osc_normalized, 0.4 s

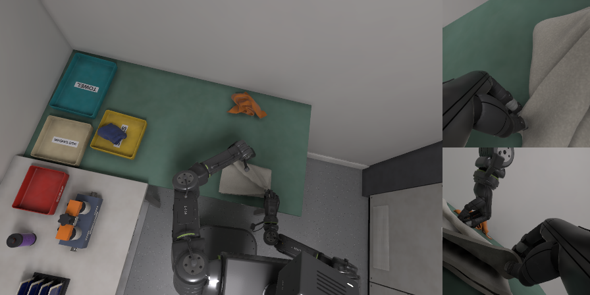R 383 -93 42, 74 6 -67, 67 0 74, 0, tips 14 36 103, 17 49 106, 2 48 106, -11 41 103, -23 44 92. L 536 21 16, -14 22 -97, -53 81 26, 0, tips 11 -32 105, 16 -43 106, 3 -42 105, -10 -39 103, -23 -40 92. Base. Camera 189 228 1213, 31 -7 -95, 12 -99 11

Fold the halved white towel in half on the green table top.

[0.000, 0.000, 0.000, 0.000, 0.000, 0.000, 1.00, 0.000, 0.000, 0.000, 0.000, 0.000, 0.000, 0.000, 0.000, 0.000, 0.000, 0.000, 0.000, 0.000, 0.000, 0.000, -0.035, -0.013, 0.149, -0.140, -0.115, 0.110, 1.00, 0.000, -0.012, -0.002, 0.000, 0.000, 0.000, 0.000, 0.000, 0.000, 0.000, 0.000, 0.000, 0.000, 0.000, 0.000, 0.000, 0.000, 0.000]
